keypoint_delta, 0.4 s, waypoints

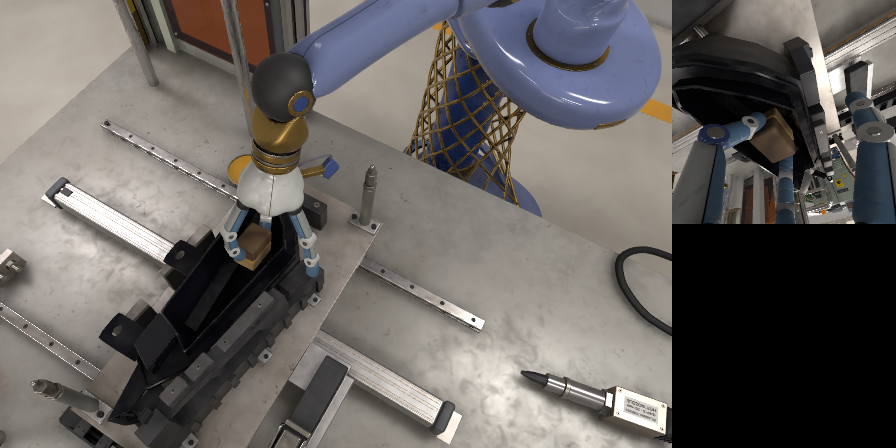R -93 654 320, -17 94 -30, 4 -30 -95, 85, tips 0 -33 150, 71 41 147, -31 21 149. Camera 1669, 2 88 47, 100 -2 0

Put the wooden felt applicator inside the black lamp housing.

R500505500501495487500504515t500506499i499500500m506492498
